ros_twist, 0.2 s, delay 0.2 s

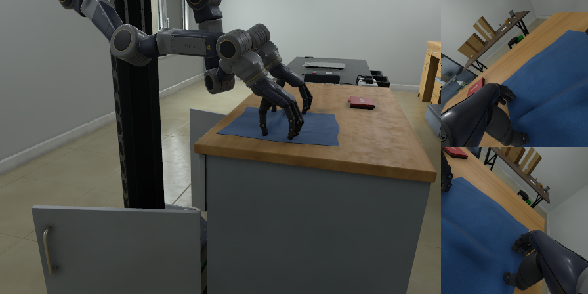R 639 154 865, 0 0 -100, 67 74 0, 48, tips 15 16 125, 21 78 125, 4 79 126, -12 79 122, -27 81 109. L 469 318 866, 0 1 -100, -66 -75 -1, 76, tips 15 -1 125, 21 -92 125, 4 -92 125, -13 -93 121, -28 -94 107. Camera 1360 -384 1151, -83 43 -35, 46 89 1

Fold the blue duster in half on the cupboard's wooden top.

right_twist: {linear: {x: 0.000, y: 0.000, z: 0.000}, angular: {x: 0.00, y: 0.00, z: 0.00}}
right_gripper: {position: 0.048}
right_thumb: {thumb_x: 0.000, thumb_y: 0.000, thumb_z: 0.000}
right_index: {index_x: 0.000, index_y: 0.000, index_z: 0.000}
right_middle: {middle_x: 0.002, middle_y: -0.007, middle_z: 0.001}
right_ring: {ring_x: 0.000, ring_y: 0.000, ring_z: 0.000}
right_little: {little_x: 0.000, little_y: 0.000, little_z: 0.000}
left_twist: {linear: {x: 0.000, y: 0.000, z: 0.000}, angular: {x: 0.00, y: 0.00, z: 0.00}}
left_gripper: {position: 0.075}
left_thumb: {thumb_x: 0.000, thumb_y: -0.008, thumb_z: 0.000}
left_index: {index_x: 0.000, index_y: 0.006, index_z: 0.000}
left_middle: {middle_x: 0.000, middle_y: 0.008, middle_z: 0.000}
left_ring: {ring_x: 0.000, ring_y: 0.013, ring_z: 0.000}
left_little: {little_x: 0.000, little_y: 0.023, little_z: 0.005}
